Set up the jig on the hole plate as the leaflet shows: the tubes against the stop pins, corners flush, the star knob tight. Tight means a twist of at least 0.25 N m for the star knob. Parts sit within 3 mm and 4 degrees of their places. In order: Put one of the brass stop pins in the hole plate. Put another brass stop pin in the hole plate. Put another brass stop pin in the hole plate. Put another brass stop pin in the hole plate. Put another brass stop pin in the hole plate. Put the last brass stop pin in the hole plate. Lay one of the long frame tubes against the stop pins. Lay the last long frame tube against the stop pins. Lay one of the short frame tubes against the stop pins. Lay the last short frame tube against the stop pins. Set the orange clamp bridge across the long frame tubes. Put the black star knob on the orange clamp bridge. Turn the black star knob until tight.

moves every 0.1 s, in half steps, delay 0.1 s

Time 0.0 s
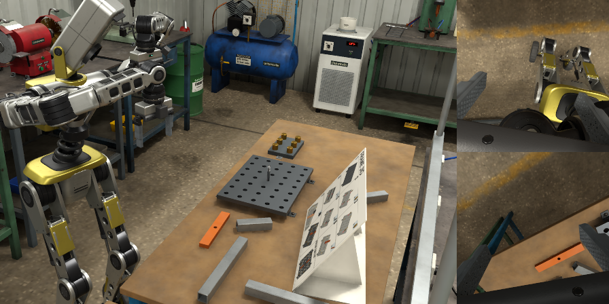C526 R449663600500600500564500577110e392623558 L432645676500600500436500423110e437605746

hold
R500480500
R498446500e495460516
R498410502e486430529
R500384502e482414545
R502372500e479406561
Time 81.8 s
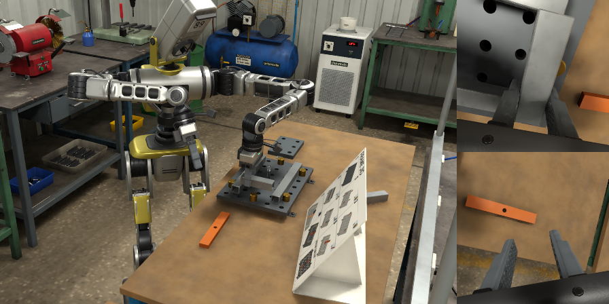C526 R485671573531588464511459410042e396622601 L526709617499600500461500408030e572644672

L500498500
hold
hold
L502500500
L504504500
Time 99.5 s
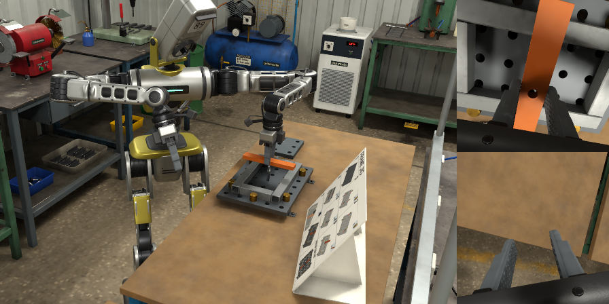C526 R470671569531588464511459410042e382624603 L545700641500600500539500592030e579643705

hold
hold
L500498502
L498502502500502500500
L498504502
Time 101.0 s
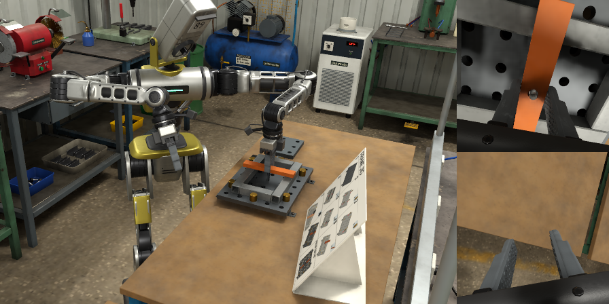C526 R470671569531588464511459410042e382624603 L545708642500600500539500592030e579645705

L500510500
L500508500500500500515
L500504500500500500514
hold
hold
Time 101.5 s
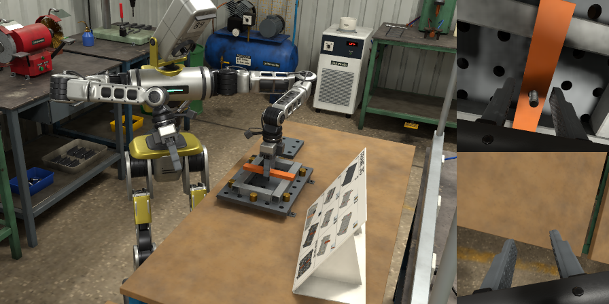C526 R470671569531588464511459410042e382624603 L545711642500600500539500592044e579645704

L500496500
L502470500500498500500
L514446499500496500504
L555458491500488500500
L599484483500478500505
L623506481500472500500
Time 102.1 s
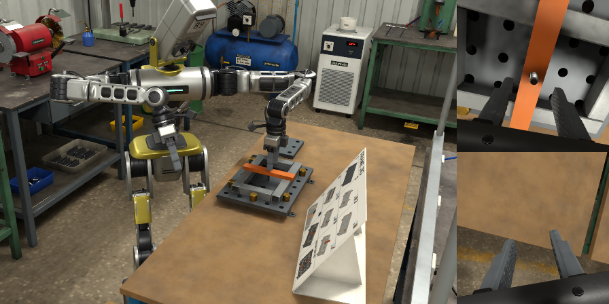C526 R470671569531588464511459410042e382624603 L553702640500600500533500594052e579645708

L627518481500470500504
L627522481500470500500
L627522479500470500503
L627522479500470498500e500494464
L621520479500472498500e499492452
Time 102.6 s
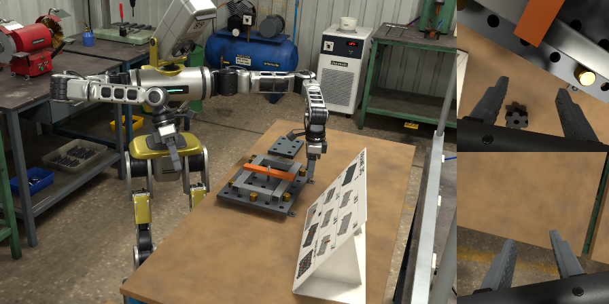C526 R470671569531588464511459410042e382624603 L587707635499600500506500600059e579645705

L599516481500478498500
L573512486498484498500
L540508492500490498500
L514502497500496498506
hold
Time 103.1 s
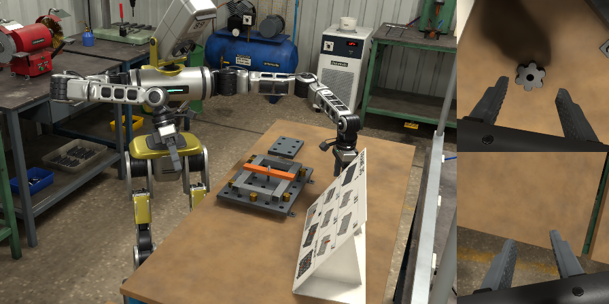C526 R470671569531588464511459410042e382624603 L607710631499600500490500599063e579645697

L500500500500500498497
hold
hold
hold
L500520498
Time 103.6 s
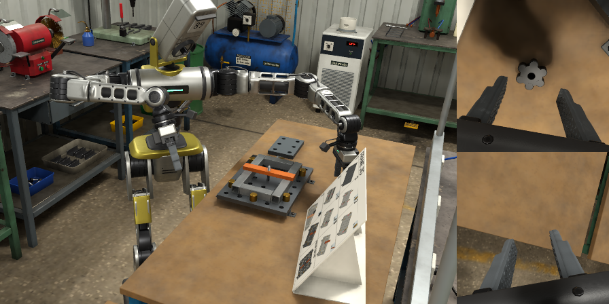C526 R470671569531588464511459410042e382624603 L607710631500600500490500599062e579645697

L502540498498498500500
L504554498500496500500
L502558498500496500500
L500550498
L502538502
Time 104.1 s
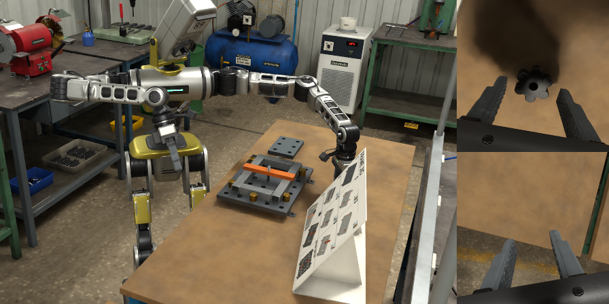C526 R470671569531588464511459410042e382624603 L608722631500600500487500599062e578649694

L500520500
hold
hold
hold
hold
L498500500500500500465
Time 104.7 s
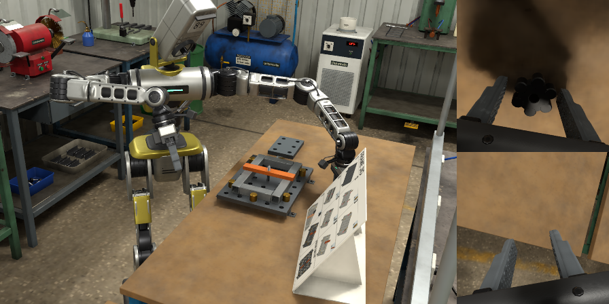C526 R470671569531588464511459410042e382624603 L608726631500600500487500599062e578649693

hold
L498500500
hold
L500494500
L500470502
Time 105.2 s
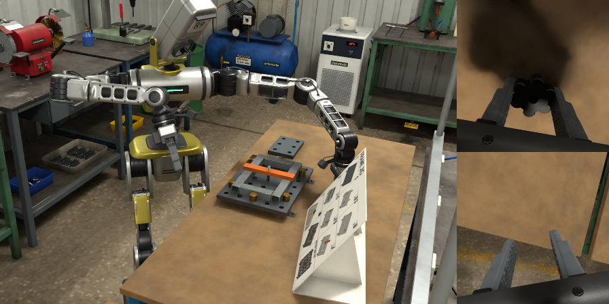C526 R470671569531588464511459410042e382624603 L607726631500600500487500599043e578649694

L492444502500498500500
L462430506500492500500
L429430510500486500500
L405444515500480500500
L391460518502476502500
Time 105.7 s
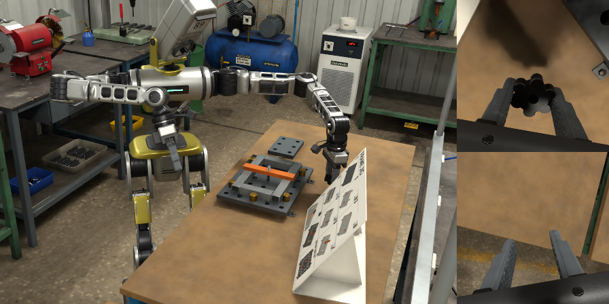C526 R470671569531588464511459410042e382624603 L594709633501600499478501597043e579645704

L385466520502476502500
L385468520500476502500
L385468522500476502500
L383470522502476502500
L383470520502476502500e499488490
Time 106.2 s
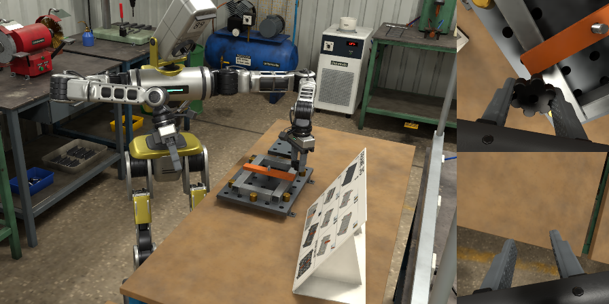C526 R470671569531588464511459410042e382624603 L563700639501600499456501590043e579645709

L391474518502476502500e499484478
L421496514502482502500
L451520509500490502500
L478522505
hold
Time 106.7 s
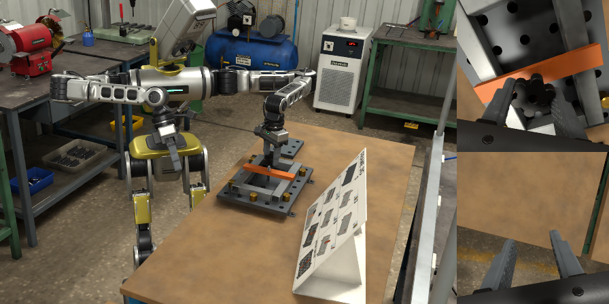C526 R470671569531588464511459410042e382624603 L545700642500600499445501583043e579643706

hold
hold
L498502500
L498504500
L498506500
L500508500
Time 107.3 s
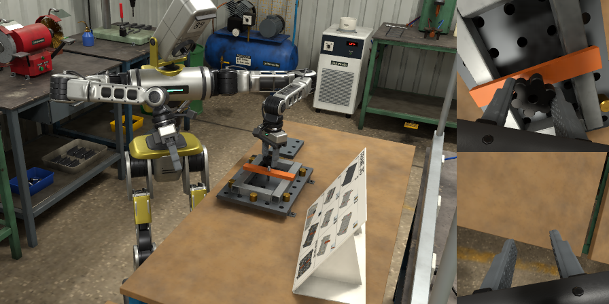C526 R470671569531588464511459410042e382624603 L545701642500600499445501583043e579644706

L500510500
L500510500
hold
L500502500
hold
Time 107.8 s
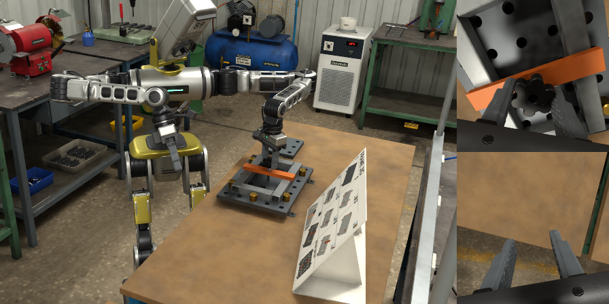C526 R470671569531588464511459410042e382624603 L545703642500600499445501583043e579644706

hold
L498508500
L498514500500508500500
L500512500500544500500
L498504500500584500500
L498502500500604500500
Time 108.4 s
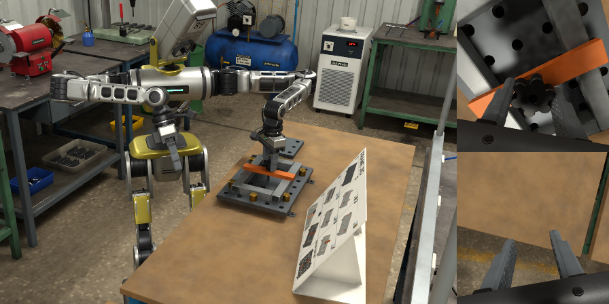C526 R470671569531588464511459410042e382624603 L545705642500600499464501593043e579644705

L498502500500608500500
L498502500500608500500
L498502500500608500500
L498502500500608500500e498496500
L498502500500608500500
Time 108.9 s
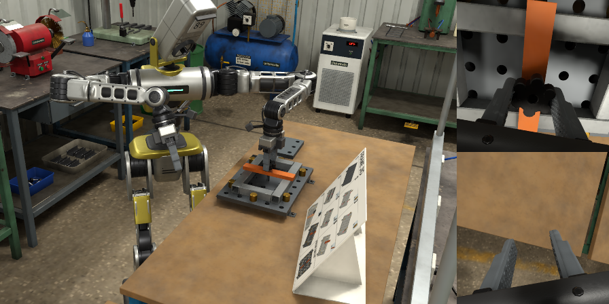C526 R470671569531588464511459410042e382624603 L545705642500600500567500575043e579645705

L498502500500608500500
L498502500500608500500
L498502500500608500500
L498502500500608500500
L498502500500608500500e498496500
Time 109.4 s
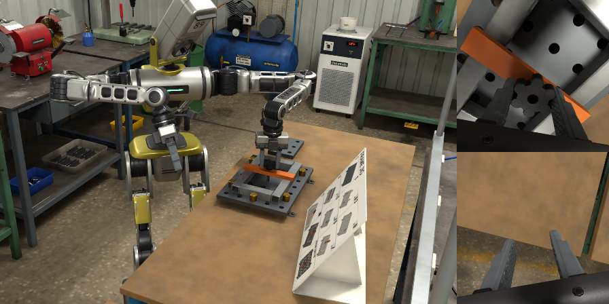C526 R470671569531588464511459410042e382624603 L545705642500600500599500484043e579645705

L500502500500608500500
L500502500500608500500
L500502500500606500500
L498502500500606500500
L498502500500608500500
